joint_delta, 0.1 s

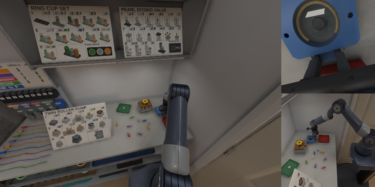R joints 23 63 64 0 53 -29, 574 -221 28, -1 0 -100, 10 -99 0, 29. Torso joints 586. Base. Camera 26 135 774, 77 -16 -62, -20 -98 0

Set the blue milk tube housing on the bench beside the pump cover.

R500506499501491499471 B500500500
